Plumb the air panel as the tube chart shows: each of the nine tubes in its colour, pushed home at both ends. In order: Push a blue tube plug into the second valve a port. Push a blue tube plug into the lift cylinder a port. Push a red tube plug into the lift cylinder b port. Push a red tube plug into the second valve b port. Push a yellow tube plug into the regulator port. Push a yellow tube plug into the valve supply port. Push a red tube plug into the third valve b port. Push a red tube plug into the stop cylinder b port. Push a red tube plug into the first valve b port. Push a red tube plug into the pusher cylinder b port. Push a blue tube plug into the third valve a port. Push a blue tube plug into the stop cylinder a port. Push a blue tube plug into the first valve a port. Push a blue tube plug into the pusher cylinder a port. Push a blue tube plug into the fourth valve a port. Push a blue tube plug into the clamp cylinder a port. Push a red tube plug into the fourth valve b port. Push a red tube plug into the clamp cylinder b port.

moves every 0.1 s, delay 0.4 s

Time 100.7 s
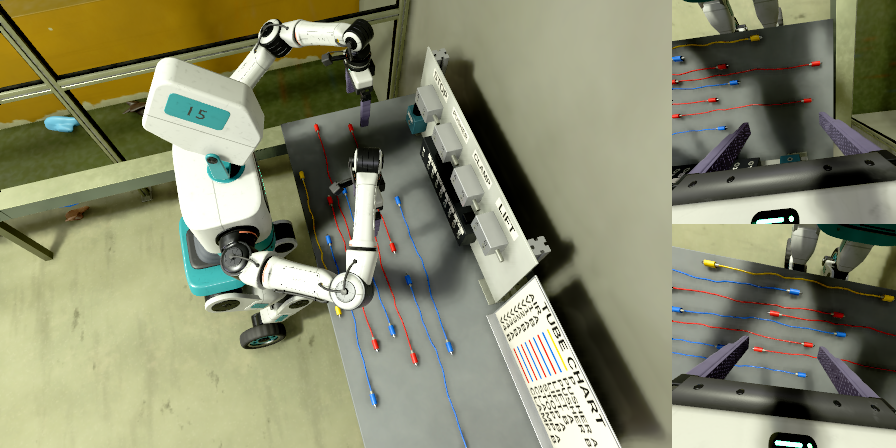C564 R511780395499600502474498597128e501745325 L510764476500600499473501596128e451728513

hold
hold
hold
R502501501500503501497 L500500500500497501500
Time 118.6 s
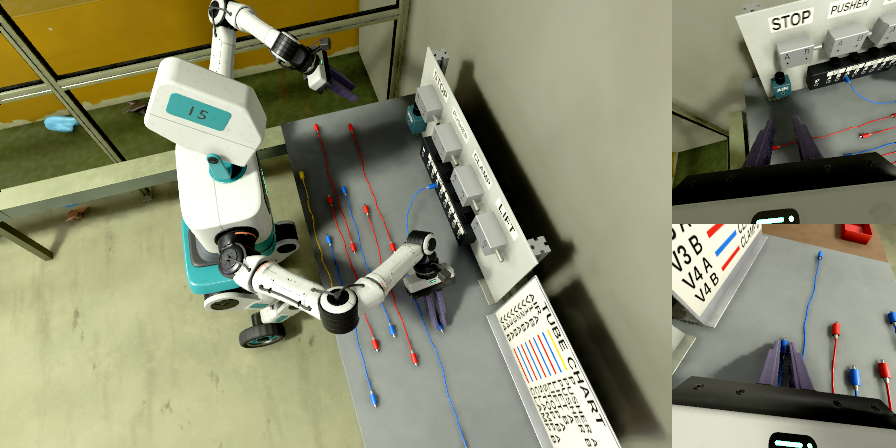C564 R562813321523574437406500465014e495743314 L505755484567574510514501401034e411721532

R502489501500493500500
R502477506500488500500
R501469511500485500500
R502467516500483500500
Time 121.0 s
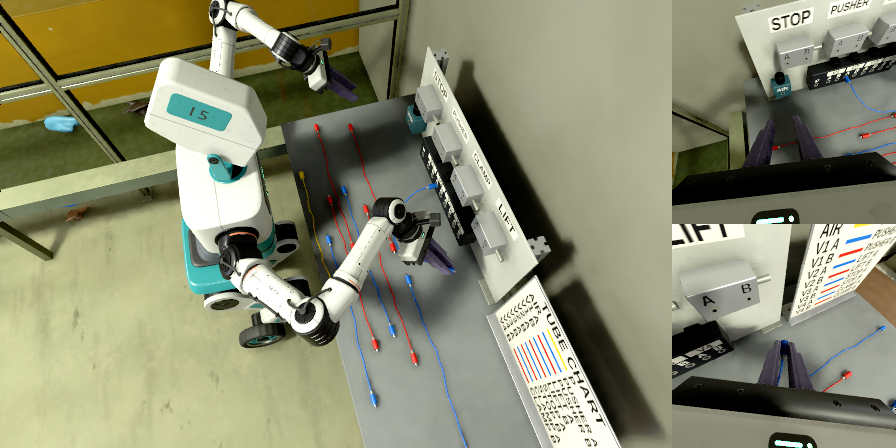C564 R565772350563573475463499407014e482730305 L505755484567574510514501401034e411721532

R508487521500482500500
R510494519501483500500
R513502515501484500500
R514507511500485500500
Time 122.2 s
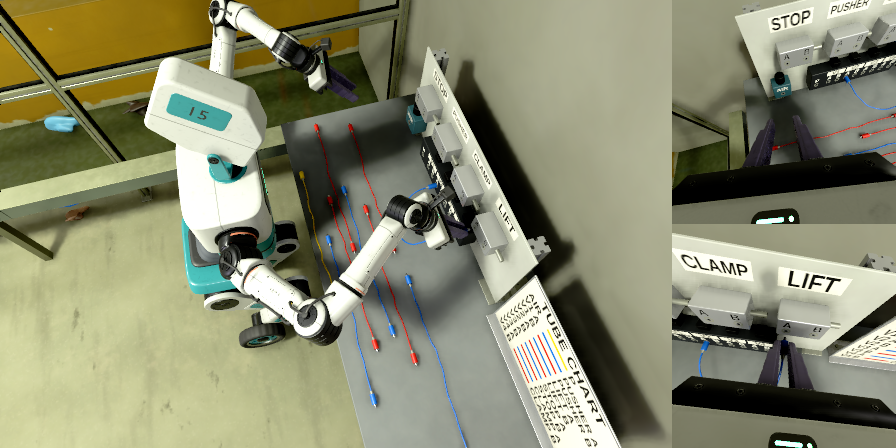C564 R575762370566573515524499403014e483732305 L505755484567574510514501401034e411721532

R510500502
R512500503
R512500503
R512500503e504497508
R513500503e504497507
R511500502e503499504
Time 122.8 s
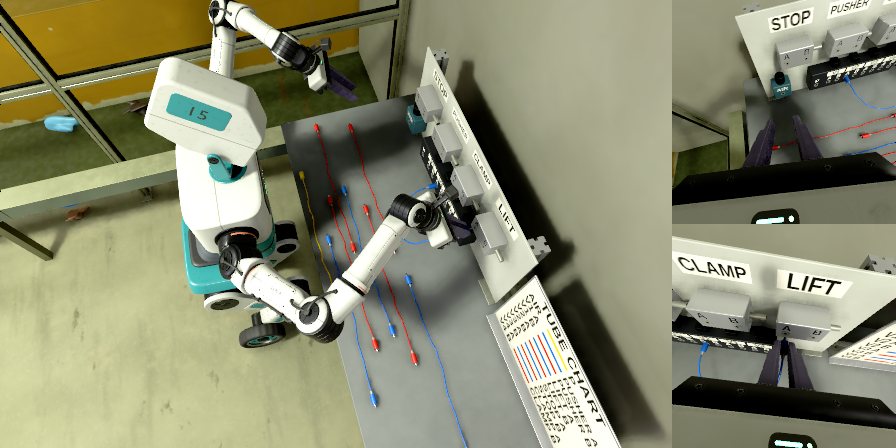C564 R578762371565574515524499403014e485732308 L505755484567574510514501401034e411721532

R507500501
R503501500
R499501499
R498501499
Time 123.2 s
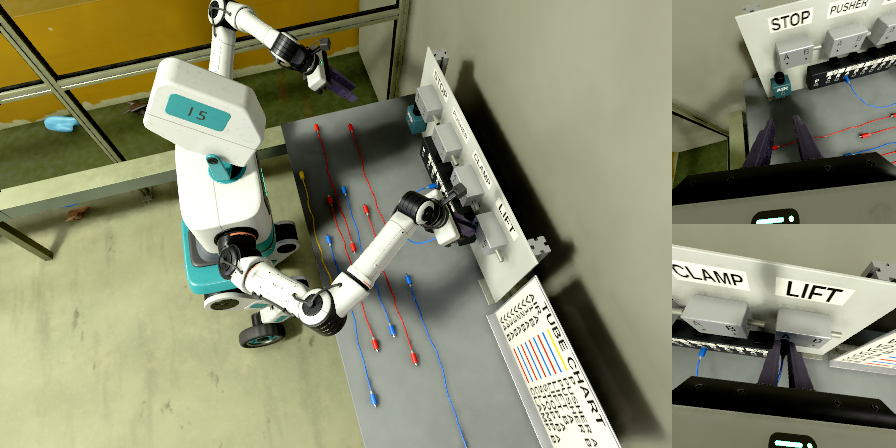C564 R580762372564575515524499403014e487731311 L505755484567574510514501401034e411721532

hold
R499500500
hold
R499500500500500501514
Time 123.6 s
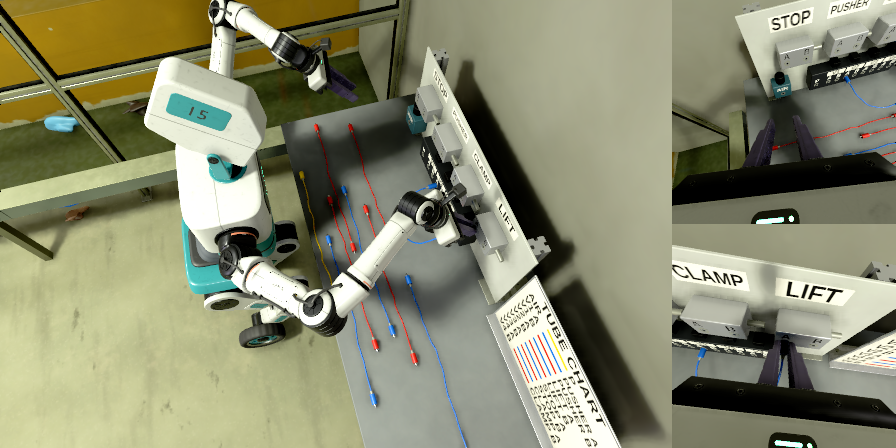C564 R580762372565574515524499403014e486731310 L505755484567574510514501401034e411721532

R499500500500500501511
R499500500500500500500
R499500500
R499499499500499500500
R495494499500497500500
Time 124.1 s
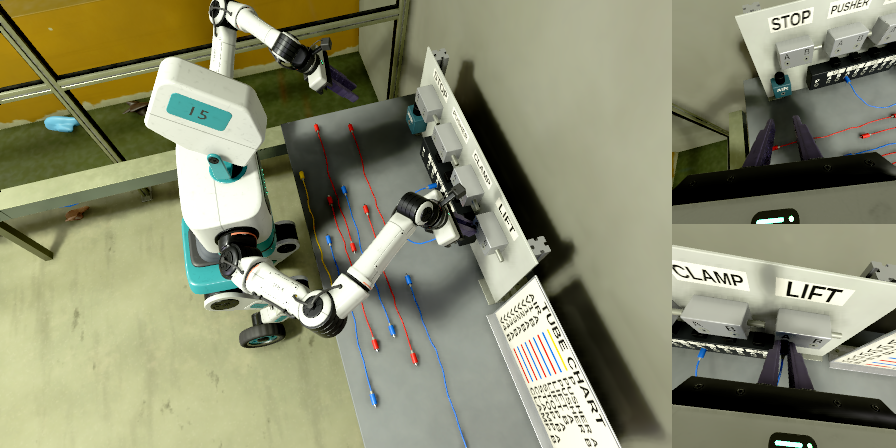C564 R580762372565574515524499403014e486731309 L505755484567574510514501401034e411721532

R489488498500493500500
R481481498500488500500
R475478498500484500500
R471481501501482500500
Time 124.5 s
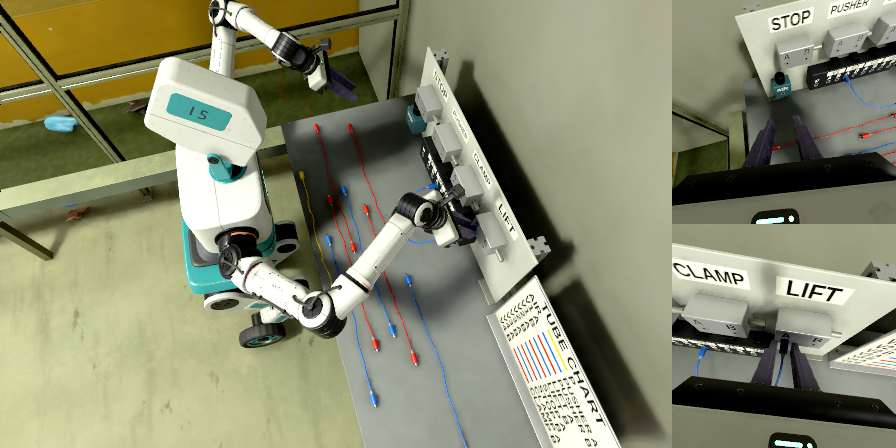C564 R580762371565574516525499403025e486731309 L505755484567574510514501401034e411721532

R471489505501482501505
R471498509500482501500
R471506513500481500503
R471516517500481500500
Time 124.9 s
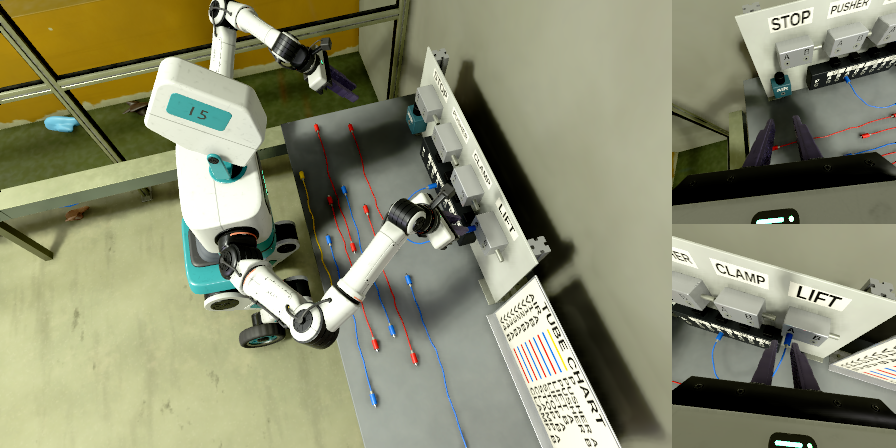C564 R571754371561574529544499410025e482732303 L505755484567574510514501401034e411721532

R471523520500481501500e495511491
R471527522500482501500
R471528523501482501500
R471528523501481501500
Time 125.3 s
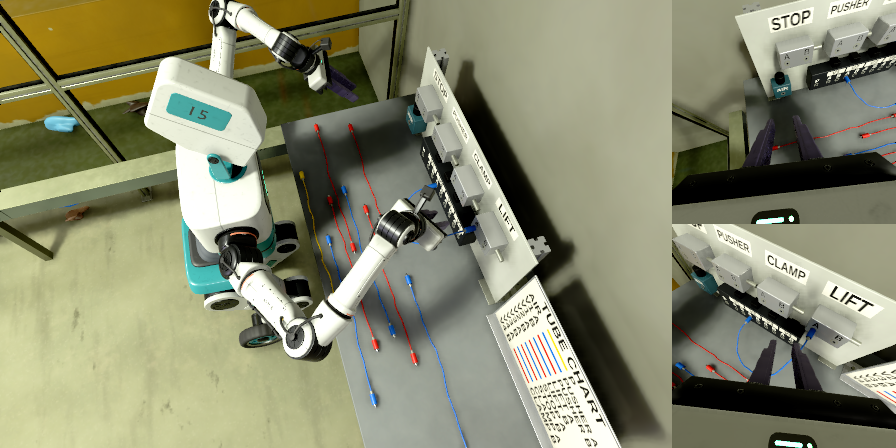C564 R556755376549574547570499428030e477738296 L505755484567574510514501401034e411721532

R472528522500481500503
R472527522500482500500
R471527522500482501504
R471527523500481501500
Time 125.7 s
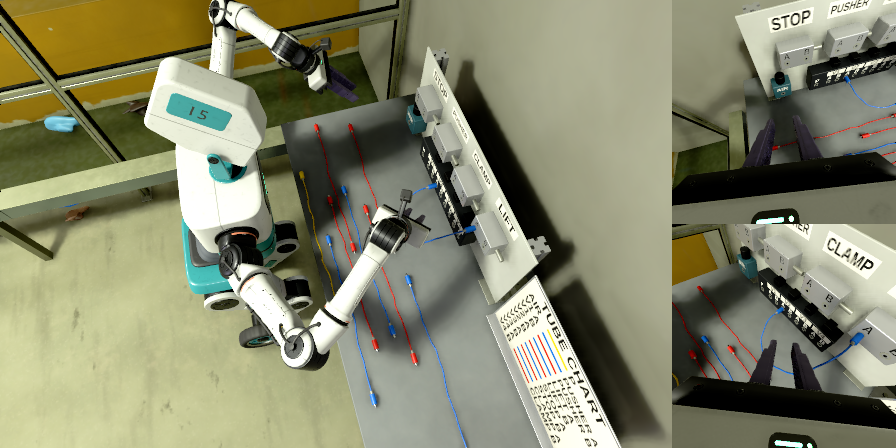C564 R544768387533574559587500451028e476744293 L505755484567574510514501401034e411721532

R472528522500481500500
R474530520501482500500e508506505
R476531518501482501500
R481532514500482501500
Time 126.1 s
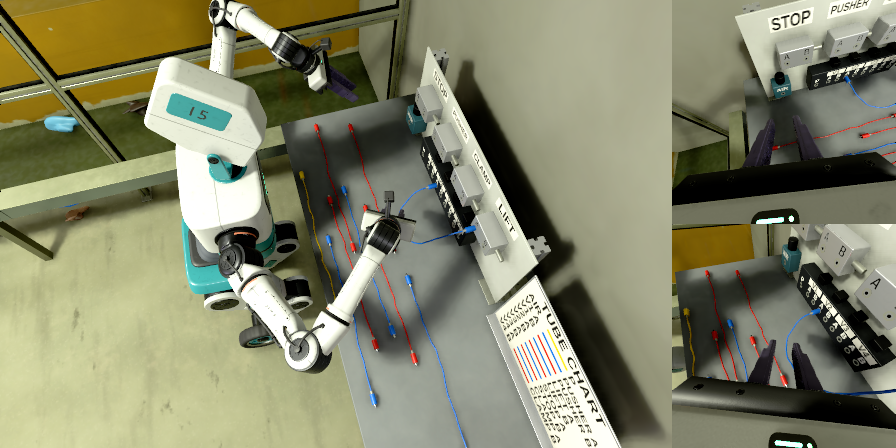C564 R531780397516574565597500477032e478748293 L505755484567574510514501401034e411721532

R486532510500483500500
R492525505500488500505
R497516502500493500500
R499507500500496500500
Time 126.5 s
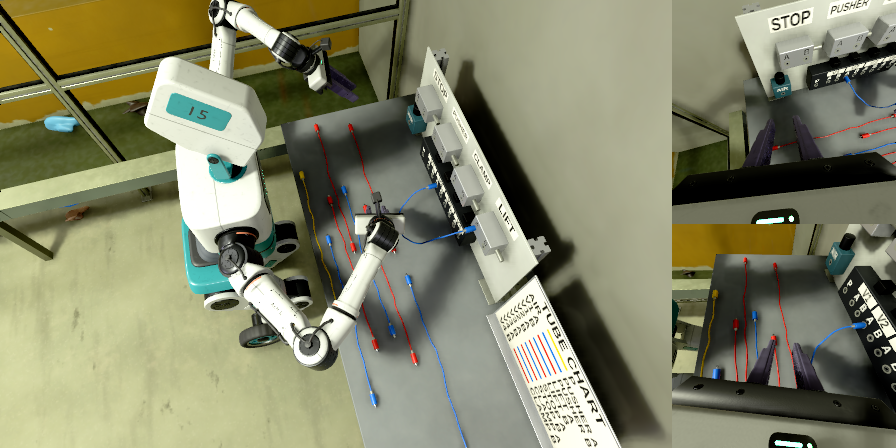C564 R520794405496574568600500505032e483752296 L505755484567574510514501401034e411721532

R500502500
R500500500500500500505
R500500500500501500505
R500500500500501500497
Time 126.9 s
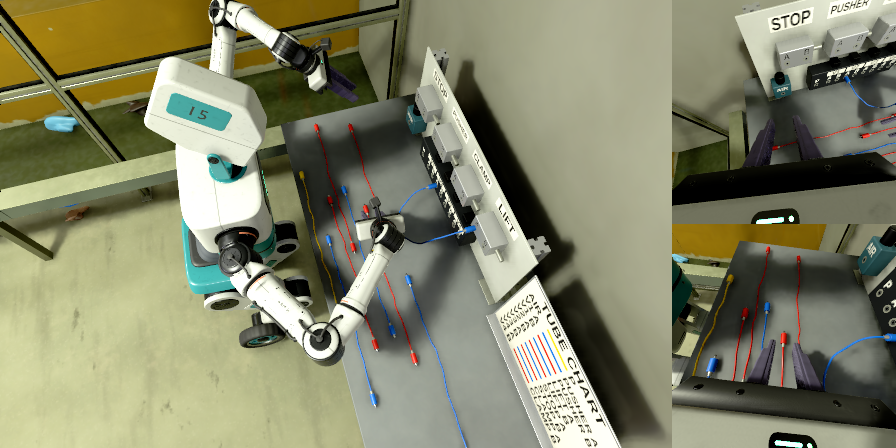C564 R518801407487573567598500519032e486755298 L505755484567574510514501401034e411721532

R500500500500500500500
hold
hold
hold
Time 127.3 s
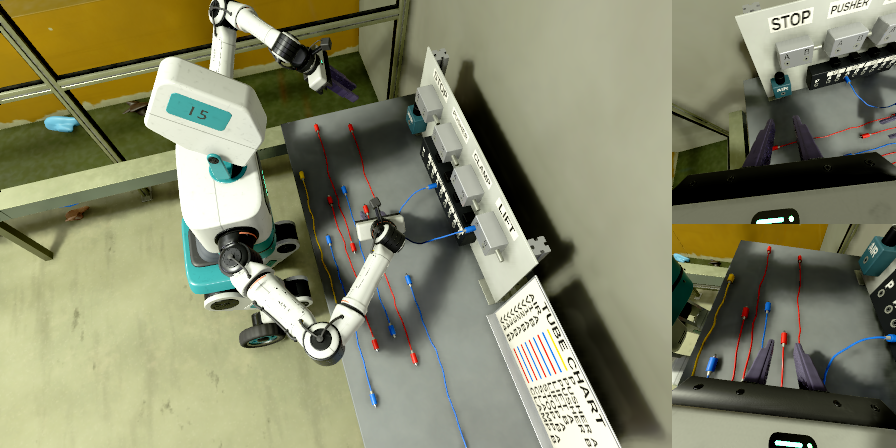C564 R518801407488573567598500518036e486755298 L505755484567574510514501401034e411721532

R499506505500499500500
R498513510500498500494
R498518514500497500500
R498520516499497499493e512502513
R498518515499498499500e509500510
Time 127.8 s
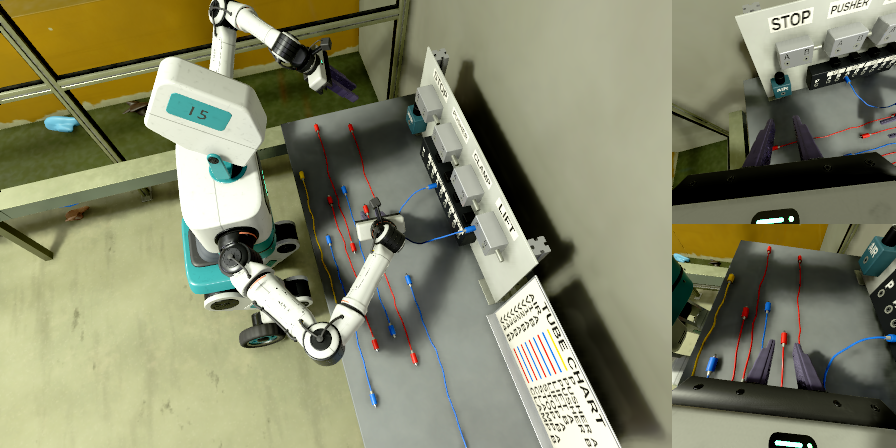C564 R518802407487573567598500519034e486755299 L505755484567574510514501401034e411721532

R497514513e507501508
R498510509
R499506505
R499503502
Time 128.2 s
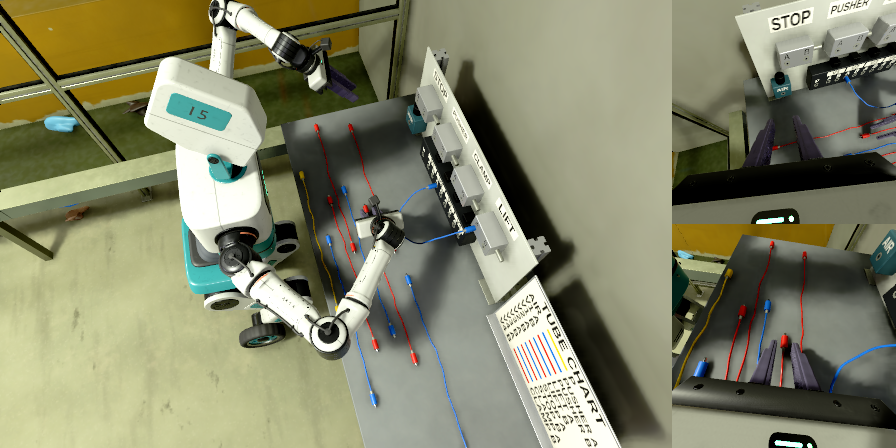C564 R517810413485574565597500523027e491756304 L505755484567574510514501401034e411721532

hold
hold
R499503501500500500473
hold
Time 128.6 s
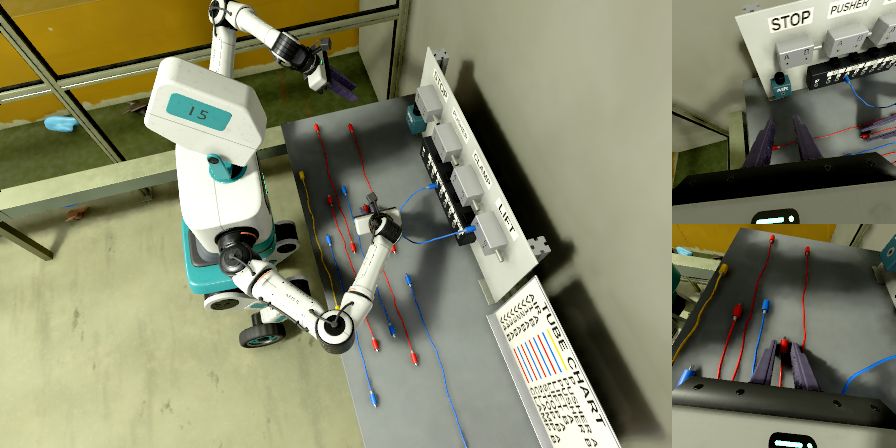C564 R516813416485574565597499523027e492757306 L505755484567574510514501401034e411721532

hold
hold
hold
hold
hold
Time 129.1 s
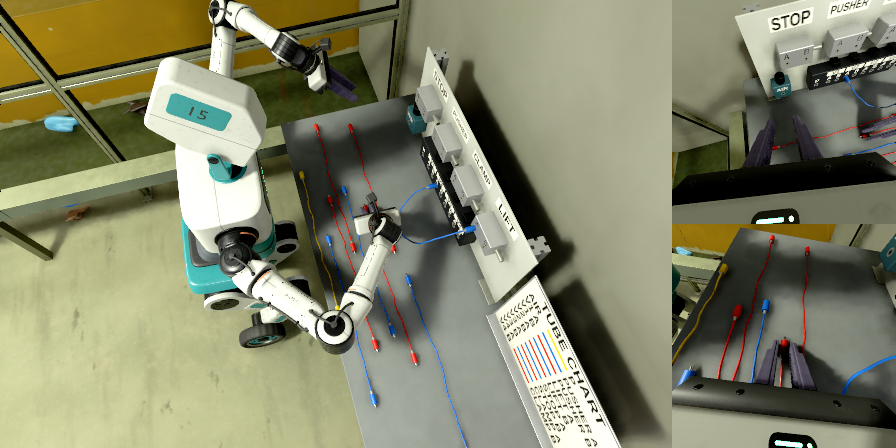C564 R516813416485574566597499523014e492757305 L505755484567574510514501401034e411721532

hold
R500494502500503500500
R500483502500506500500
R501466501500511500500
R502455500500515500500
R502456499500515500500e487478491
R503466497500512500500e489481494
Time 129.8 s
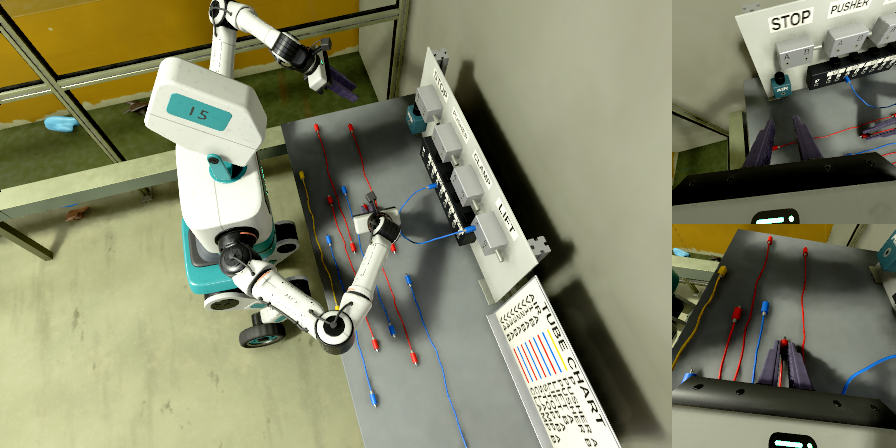C564 R516810417488574566598499519014e491755305 L505755485567574510514501401034e411721532

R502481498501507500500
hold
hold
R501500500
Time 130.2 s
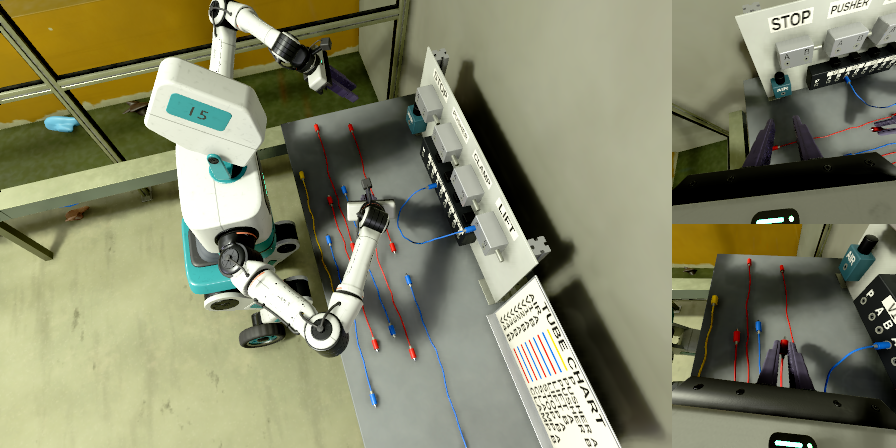C564 R517792416503574567600499497015e486746301 L505755484567574510514501401034e411721532

hold
hold
R499505501500497500500
R498510501500494500500
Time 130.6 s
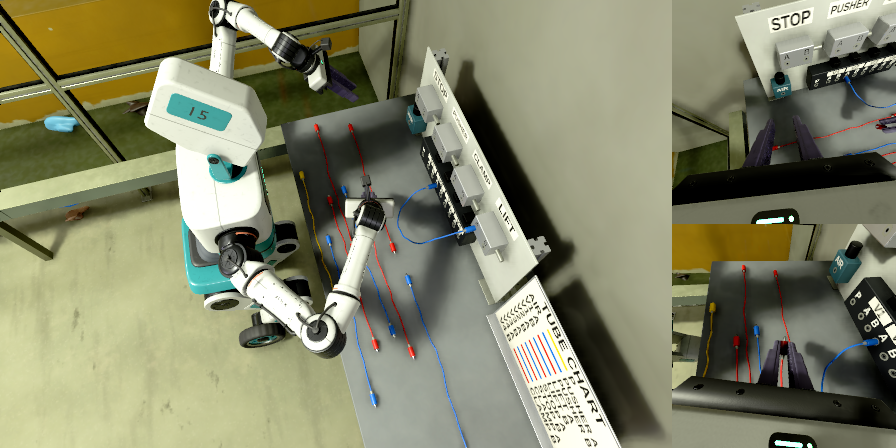C564 R517790416504574568600499495014e486746301 L505755484567574510514501401034e411721532

R498517501500489500500
R498523501500486500500
R498527501500486500500
R498528501500488500500
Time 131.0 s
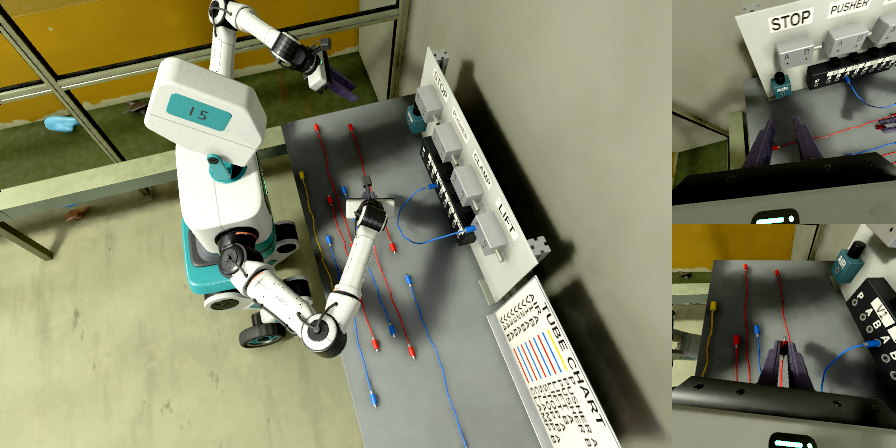C564 R517792416502574568600499498014e486746301 L505755484567574510514501401034e411721532

R499525501500492500500
R500521500
R500514499
R500508500499500500516
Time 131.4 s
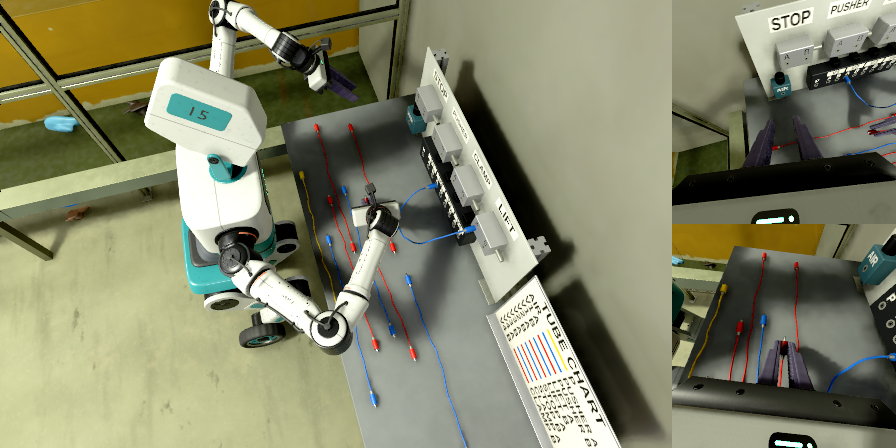C564 R516804417487574566598499520014e491753305 L505755484567574510514501401034e411721532

R500504500
hold
hold
R500499498
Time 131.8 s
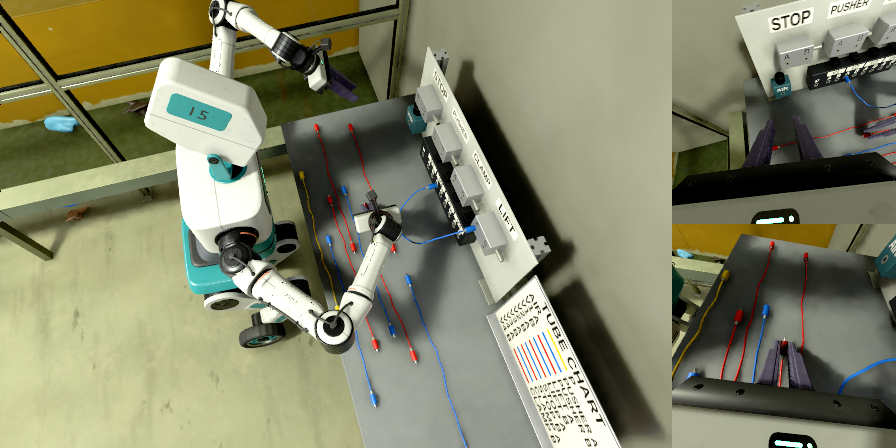C564 R516810417485574566597499523014e492756306 L505755484567574510514501401034e411721532

R502491490
R505483482500500500504
R506480478e488494487
R505481479e489494489
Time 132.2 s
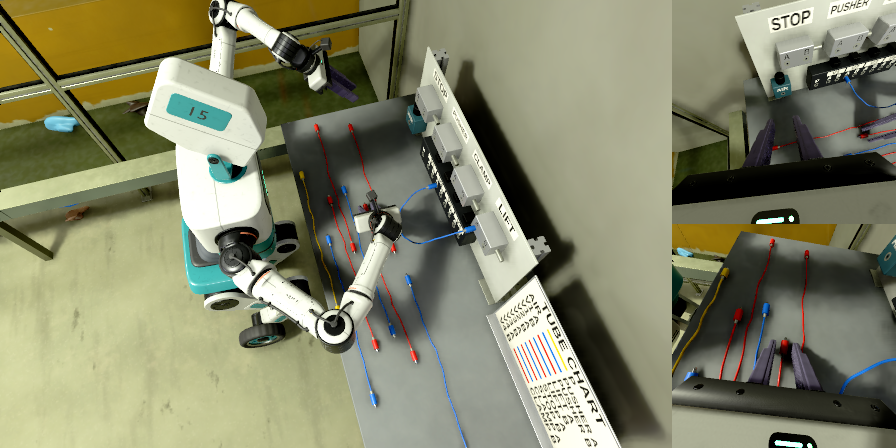C564 R516811417485574565597500523030e492756306 L505755484567574510514501401034e411721532

R503488487
hold
hold
hold
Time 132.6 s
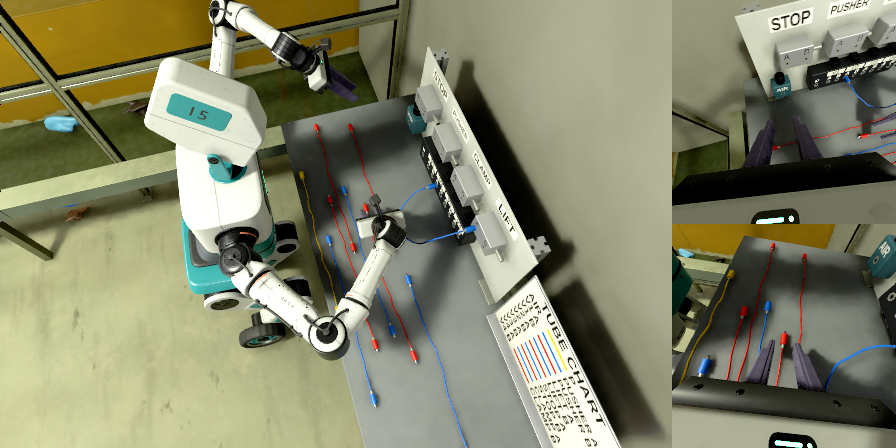C564 R518803408485574566597499523034e487754300 L505755484567574510514501401034e411721532

R498506506501500500503
R497513512501501500494
R496518517500503500500
R495519519500503500493
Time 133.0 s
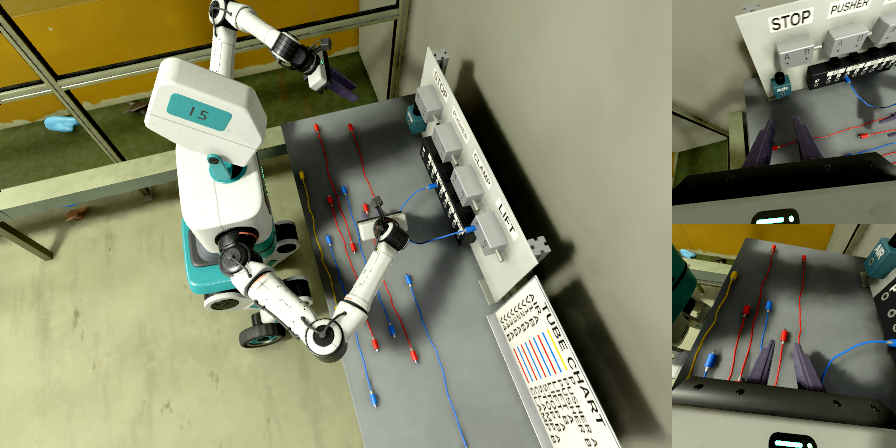C564 R519802407485574565597500523034e487754300 L505755484567574510514501401034e411721532

R495518517
R497514514500501500500
R498509510
R498506505
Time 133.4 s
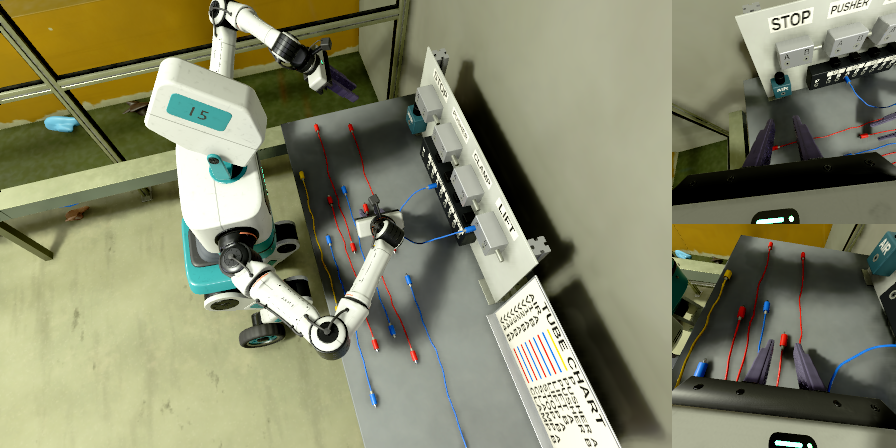C564 R516809414487574566598499521028e490756303 L505755484567574510514501401034e411721532

R499504502
hold
R499503501500500500473
hold
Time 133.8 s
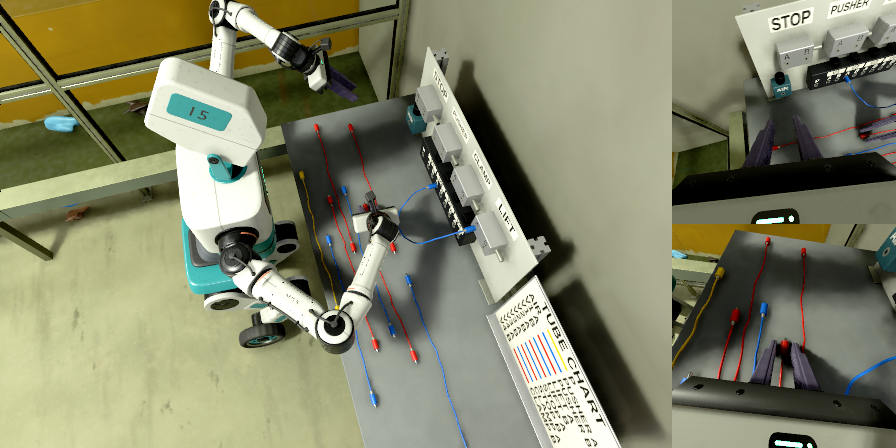C564 R515813418487574566598499520027e492757306 L505755484567574510514501401034e411721532

hold
hold
hold
hold
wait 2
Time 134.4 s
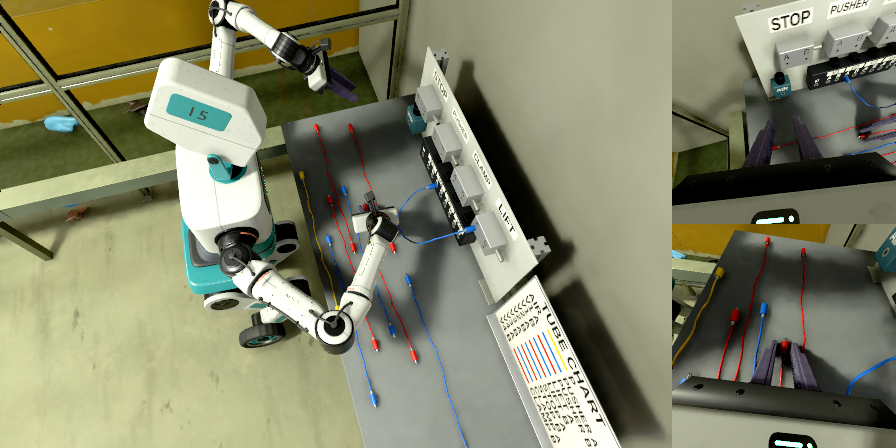C564 R515813418487574567598499520014e492757305 L505755484567574510514501401034e411721532

R501495501500503500500
R502484500500507500500
R505469494500512500500e489483491
R509460487500515500500e483480485
R511461484500514500500e483484486
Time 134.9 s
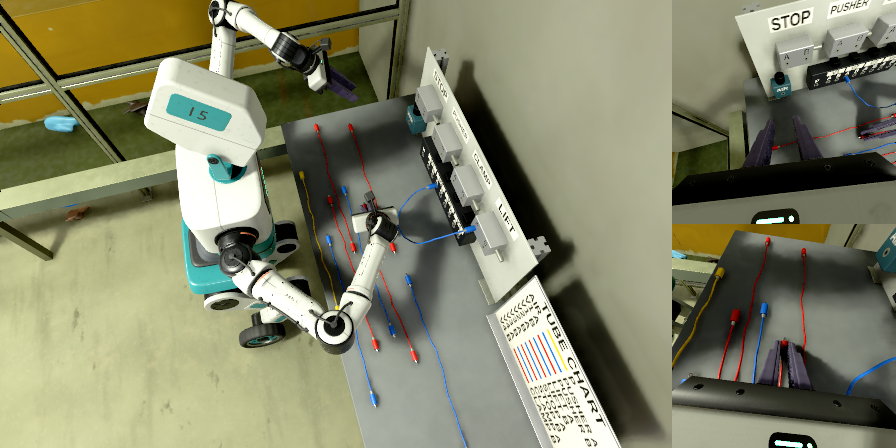C564 R515813418488574567598499519013e492756305 L505755484567574510514501401034e411721532

R511469485500512500500
R507483491500507500500
hold
hold
